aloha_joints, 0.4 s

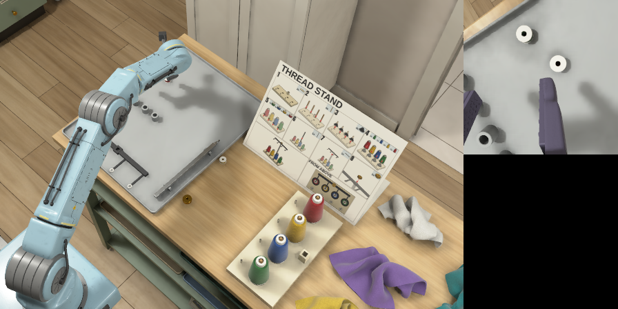R joints -21 63 -12 52 29 63 86, 757 287 86, 18 50 -84, 94 -35 -1, 58. Torso joints 530. Base. Camera -21 -639 1464, 42 34 -84, 66 -75 2
[-0.361, 1.097, -0.208, 0.905, 0.510, 1.106, 1.503, 0.80, 0.530, 0.000, 0.000, 0.000]

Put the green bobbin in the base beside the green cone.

[-0.432, 1.179, -0.209, 0.840, 0.665, 0.891, 1.700, 0.80, 0.530, 0.000, 0.000, 0.000]
